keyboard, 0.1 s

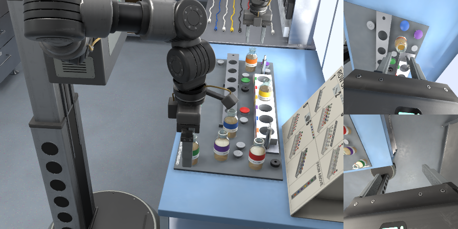R 37 596 729, 0 100 0, -9 0 -100, 110. L 342 755 1604, 0 100 -1, 99 0 -14, 48. Base. Camera 915, 0 58 82, 100 0 0

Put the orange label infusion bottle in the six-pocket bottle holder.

L> f5 w3
